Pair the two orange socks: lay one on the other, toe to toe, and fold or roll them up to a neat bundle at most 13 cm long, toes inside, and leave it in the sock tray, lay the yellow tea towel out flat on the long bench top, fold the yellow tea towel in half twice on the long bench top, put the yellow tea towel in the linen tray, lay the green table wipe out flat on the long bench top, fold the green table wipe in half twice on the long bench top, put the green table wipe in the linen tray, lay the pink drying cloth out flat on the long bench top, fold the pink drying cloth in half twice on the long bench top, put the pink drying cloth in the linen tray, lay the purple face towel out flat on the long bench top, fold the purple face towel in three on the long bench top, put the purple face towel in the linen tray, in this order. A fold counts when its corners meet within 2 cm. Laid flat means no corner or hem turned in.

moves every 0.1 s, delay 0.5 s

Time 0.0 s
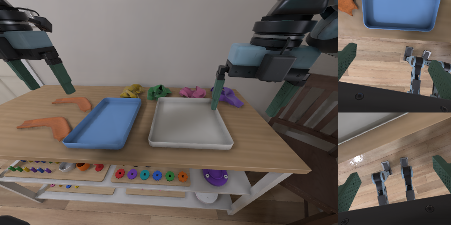C538 R542537303501600500598499479110e601517267 L422533322500600500598500480110e373514273 E512538

hold
E509497
E532491
E565481
E598471
E624464
E639459
E640459
E627463
E601470
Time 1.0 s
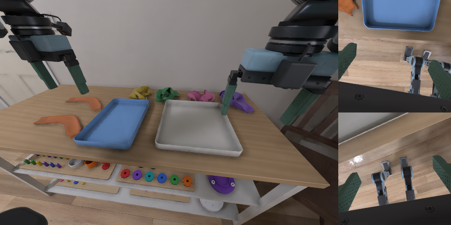C536 R553538295501600500593499464110e605518250 L438534333499600500593500464110e382515293 E521535

E566481
hold
hold
hold
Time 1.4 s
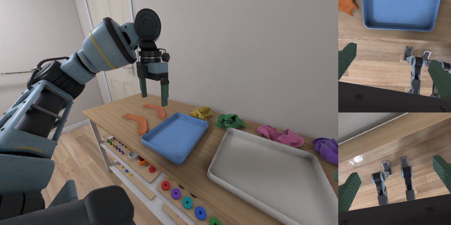C526 R581541255501600500558499418110e600522188 L505538349499600500559500419110e437518346 E555525

hold
hold
hold
hold
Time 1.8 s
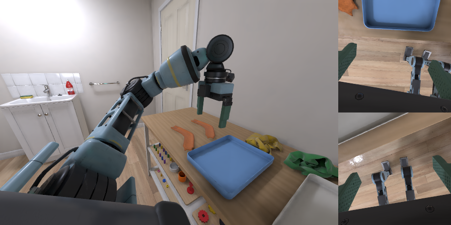C521 R585543230501600500532499405110e584524161 L540540342499600500533500406110e473520360 E571520

E490505
E467515
E435530
E403546
E376560
E357569
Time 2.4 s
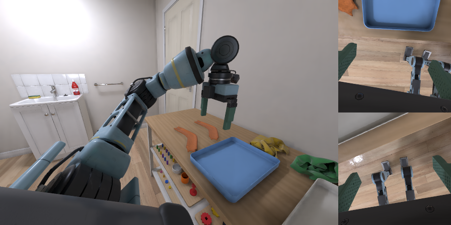C521 R585543230501600500532499405110e584524161 L540540342499600500533500406110e473520360 E571520

E349572
E353570
E368563
E393551
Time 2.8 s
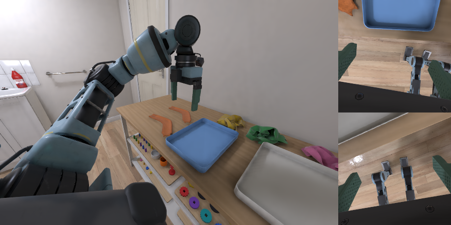C531 R579540260501600500563499422110e602520195 L498536350499600500563500423110e429516343 E551530

E426535
hold
hold
hold
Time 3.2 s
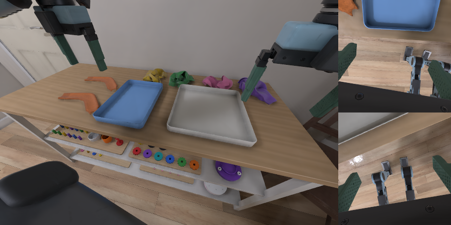C548 R545534303501600500597499474110e602514264 L427530327500600500597500475110e376510282 E515547

hold
hold
hold
hold
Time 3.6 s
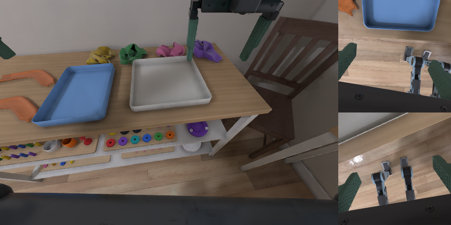C555 R526532314501600500600499499110e591512290 L405528308500600500600500500110e367508250 E500554

E495499
E477493
E449484
E417473
E387463
E364456
E349451
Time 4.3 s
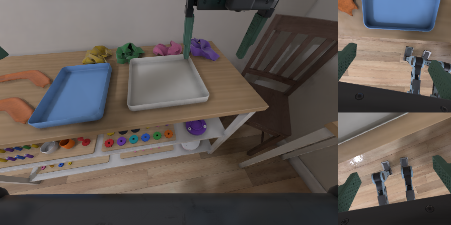C554 R522532315501600500600499505110e588512295 L401528302500600500600500506110e366508243 E497554

E344450
E350451
E365456
E389464
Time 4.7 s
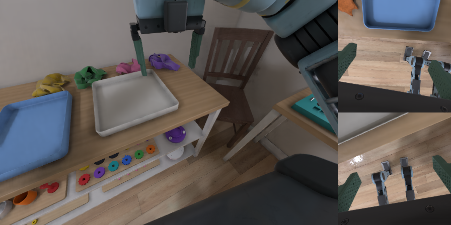C547 R488534315500600501590499544110e557514322 L383531256500600499590500544110e374511188 E474546

E420474
E453485
hold
hold
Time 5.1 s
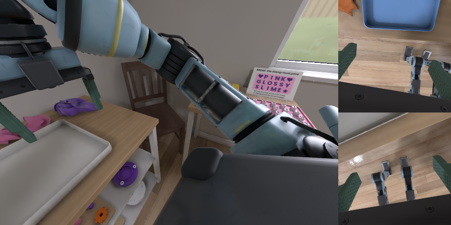C535 R440538287500600501545499589110e490518335 L392535176500600499544500590110e427515117 E437534

hold
hold
hold
hold
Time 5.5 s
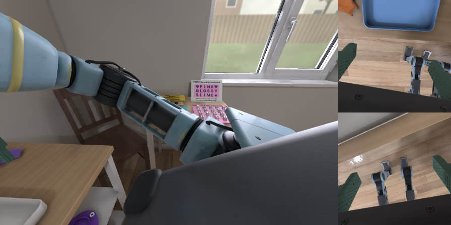C530 R427540268500600501519499598110e462520327 L411537148500600500518500598110e460517100 E421529

E503500
E517504
E542510
E574519
E605527
E630533
E647537
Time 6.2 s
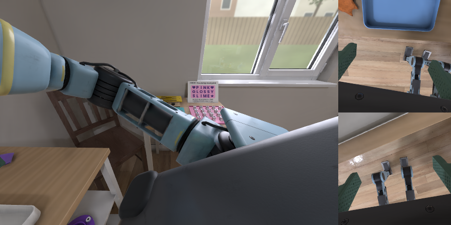C530 R427540268500600501520499598110e463520328 L410537149500600500519500598110e459517100 E421529

E655539
E653538
E641535
E619530
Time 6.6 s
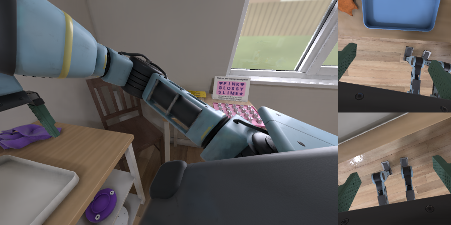C534 R443538290500600501549499587110e495519335 L390535181500600499548500588110e422515120 E439533

E590523
E556514
hold
hold
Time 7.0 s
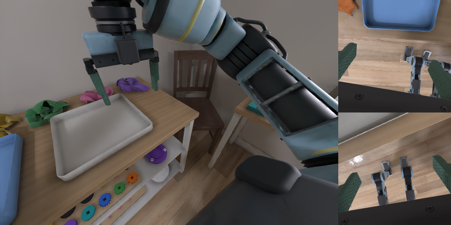C544 R492535314500600501592499539110e561515319 L384532261500600499592500540110e371512193 E477543

hold
hold
hold
hold
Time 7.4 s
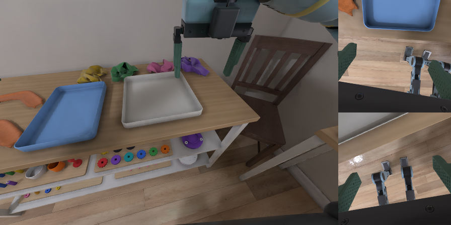C549 R524533313501600500600499502110e590514291 L403530304500600500600500503110e367510245 E499548

hold
B500501500
B500503500
B501505501
B501507501
B502509501
B502512502
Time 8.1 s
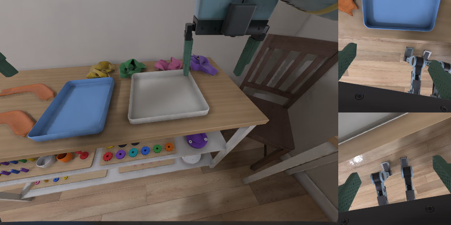C549 R526533313500600500600500500110e591513289 L405530306500600500600500501110e367510248 E500549

B502514502
B502516502
B503518502
B503520503
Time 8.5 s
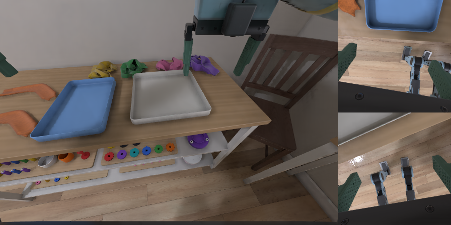C549 R526533313500600500600500500110e591513289 L405530306500600500600500501110e368510248 E500549

B503521503
B503523504
B504525504
B504528504
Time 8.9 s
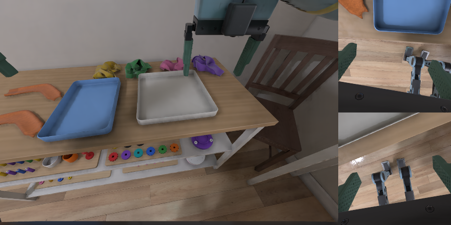C549 R526533313500600500600500500110e592513289 L405530306500600500600500501110e368510248 E500549

B505529504
B505530504
B505532504
B505533504
